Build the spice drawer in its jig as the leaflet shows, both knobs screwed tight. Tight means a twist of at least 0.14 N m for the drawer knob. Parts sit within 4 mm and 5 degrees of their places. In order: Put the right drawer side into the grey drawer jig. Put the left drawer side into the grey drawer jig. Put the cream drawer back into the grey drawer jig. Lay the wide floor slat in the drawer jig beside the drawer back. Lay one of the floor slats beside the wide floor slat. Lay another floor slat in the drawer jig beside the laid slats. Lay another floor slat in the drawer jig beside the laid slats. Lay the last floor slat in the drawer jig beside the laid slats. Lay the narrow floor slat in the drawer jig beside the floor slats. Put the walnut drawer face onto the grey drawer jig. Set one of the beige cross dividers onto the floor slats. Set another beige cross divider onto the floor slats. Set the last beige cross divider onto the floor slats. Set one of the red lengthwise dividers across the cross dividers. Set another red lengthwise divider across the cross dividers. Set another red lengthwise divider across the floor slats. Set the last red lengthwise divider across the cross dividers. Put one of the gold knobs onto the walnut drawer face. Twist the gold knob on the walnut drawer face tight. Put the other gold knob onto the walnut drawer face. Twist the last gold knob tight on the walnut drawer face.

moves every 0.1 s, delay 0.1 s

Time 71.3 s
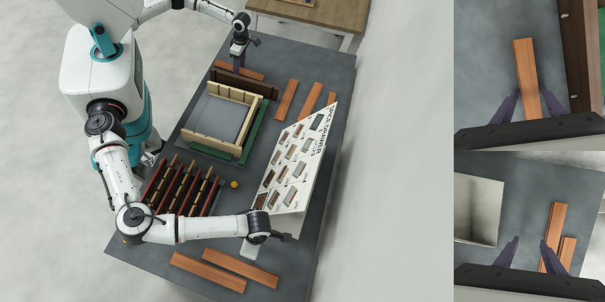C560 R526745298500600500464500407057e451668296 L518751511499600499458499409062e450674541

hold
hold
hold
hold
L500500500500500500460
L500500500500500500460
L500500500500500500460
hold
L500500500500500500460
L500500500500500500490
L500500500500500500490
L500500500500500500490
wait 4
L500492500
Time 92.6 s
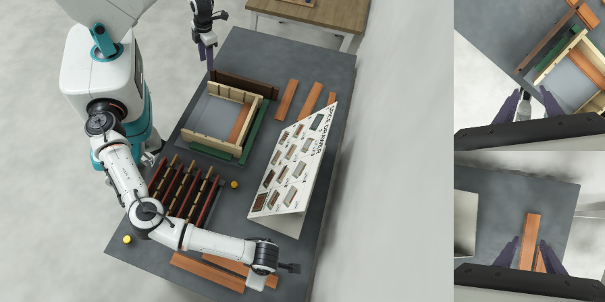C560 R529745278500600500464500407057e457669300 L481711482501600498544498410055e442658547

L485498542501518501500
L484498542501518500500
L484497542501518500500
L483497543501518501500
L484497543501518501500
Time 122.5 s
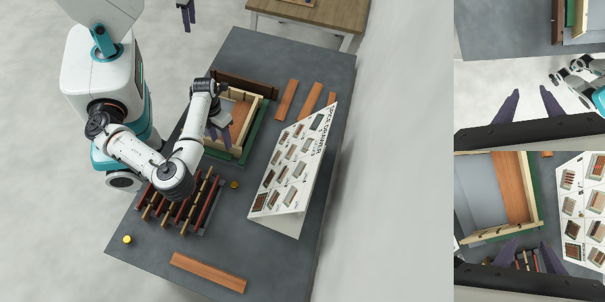C560 R501720380517598491569481430059e470653313 L461708535499600499473498404056e397668562

R494501449502517502500
R494500449502517502500
R494500449502517502500
R495499450501517501503
R496500451501517501500
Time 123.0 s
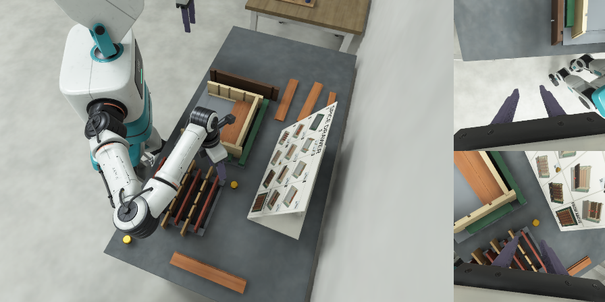C560 R498720354511599491547487413059e453661298 L461708535499600499473498404056e397668562

R496500451502517502500
R496500450502517502500
R496500450502517501494
R495501451502517501500
R494501451502517502500e475515496
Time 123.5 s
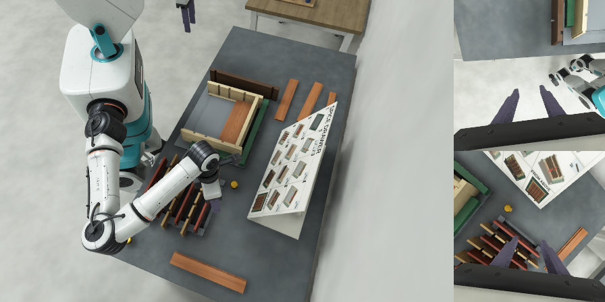C560 R496720327506600494517493402062e433670290 L461708535499600499473498404056e397668562

R494501451502516501500
R494501450501516501500
R494501449501516502500e485508500
R495503449502516502500
R496506451502516501500
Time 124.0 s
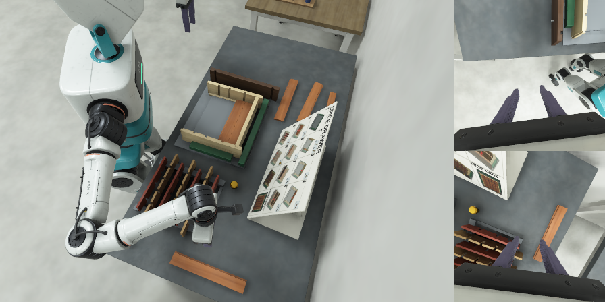C560 R492721299502600497486498401056e421676289 L461708535499600499473499404056e397668562

R495511454501514501500
R496522463500511501500
R498532474500508500500e494505500
R499535486499504500500
R500532494499502500500
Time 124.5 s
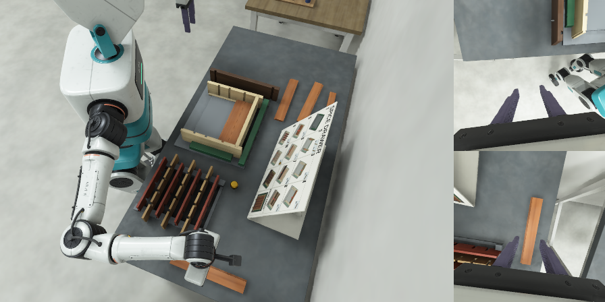C560 R490732279499600501465500406056e417678288 L461708535499600499473499404056e397669562

R500527499
R501522501
R501516501
R501510500
R501505500
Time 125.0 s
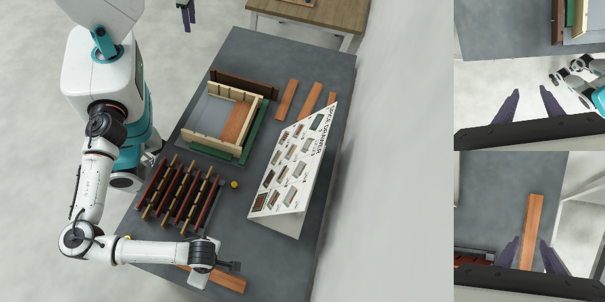C560 R490744279499600500464499407056e416678288 L461708535499600499473499404056e397669562

hold
hold
hold
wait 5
R499504500e498505501
R499509500
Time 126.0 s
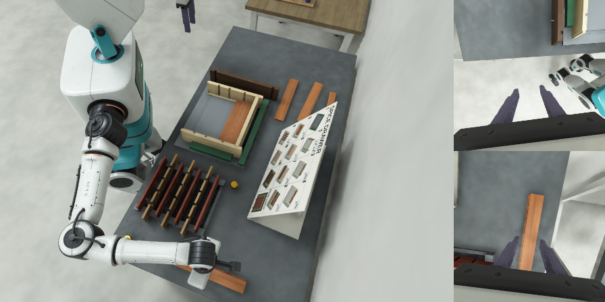C560 R491745279499600500464499407056e416678288 L461708535499600499473499404056e397669562

R499511500
R499510500
R500507500
R500505499
hold
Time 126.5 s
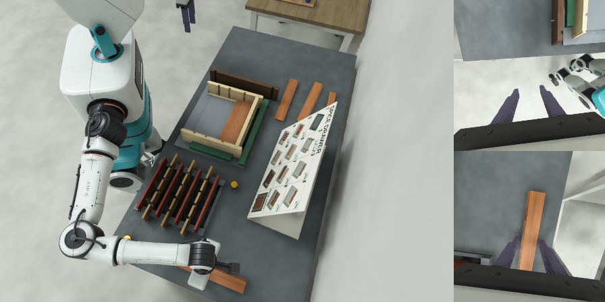C560 R490750279499600500464499407056e415679289 L461708535499600499473499404056e397668562

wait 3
R500501501
R500502501
R499502500
R500502500
R500502500
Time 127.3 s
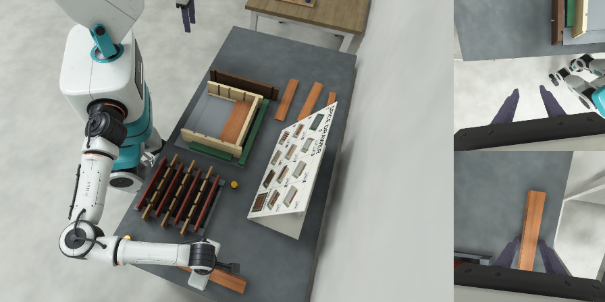C560 R490751279499600500464500407056e415679289 L461708535499600499473499404056e397668562

R500502500
R500502500
R500502500
R500502500
R500502500
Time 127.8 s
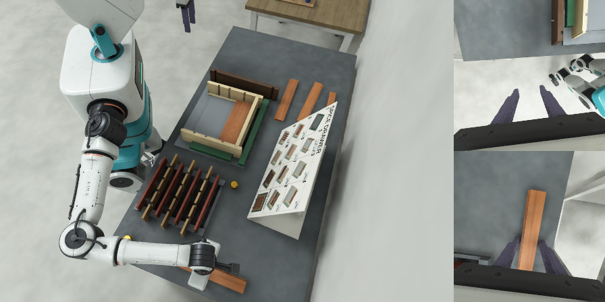C560 R490752279499600500464499407056e415679289 L461708535499600499473499404056e397668562

R501502500
R501502500
R500500500
hold
hold
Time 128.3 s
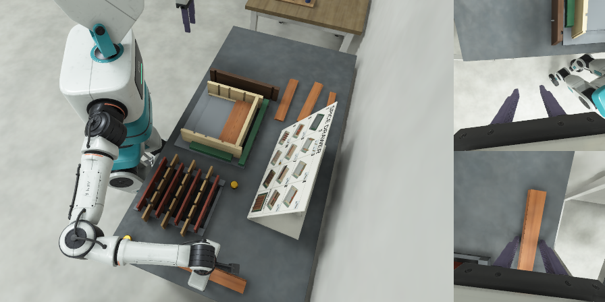C560 R490752279499600500464500407056e415679289 L461708535499600499473499404056e397668562

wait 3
R501500500500500500460
R501500500500500500460
R500500500500500500460
hold
R500500500500500500460
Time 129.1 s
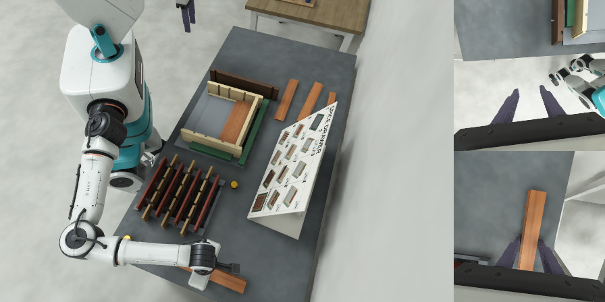C560 R490752279499600500464500407042e415679289 L461708535499600499473499404056e397668562

R500500500500500500490
R500500500500500500490
R500500500500500500490
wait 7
R500493500
R500484500
R500472500
R501462500
